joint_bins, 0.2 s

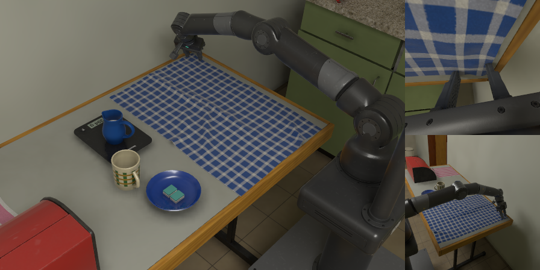R joints 3 73 7 39 -39 62 -95, 886 -113 17, 17 -47 -87, 94 35 -1, 46. Camera -289 1134 1077, 50 -57 -66, -72 -69 5

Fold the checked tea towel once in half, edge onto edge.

128 127 128 128 128 129 128 107
